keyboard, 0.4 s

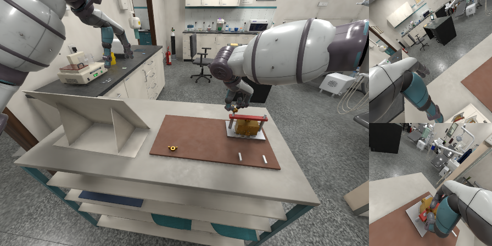R 239 367 552, -1 100 -1, 95 1 31, 5, tips 24 39 134, 27 73 135, 9 55 82. L -268 158 617, 0 100 0, -29 0 -96, 119, tips 21 14 152, 30 -130 154, 6 -130 154. Camera 506, 0 63 78, 100 0 0

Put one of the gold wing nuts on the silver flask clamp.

R> d2 f2 w1 k3 j2 x5
